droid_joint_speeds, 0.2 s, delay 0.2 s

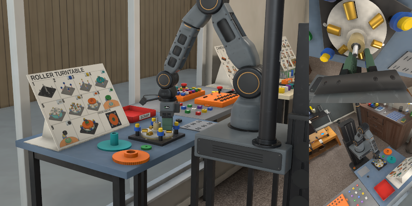R joints -8 22 133 0 25 -21, 382 44 50, 0 0 -100, 47 -88 0, 24. Torso joints 490. Base. Camera -470 1409 496, 54 -81 -22, -83 -56 0

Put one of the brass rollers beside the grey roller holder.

[0.00, 0.04, 0.00, 0.00, -0.03, 0.00, 1.00, 0.000, 0.000, 0.000, 0.00]
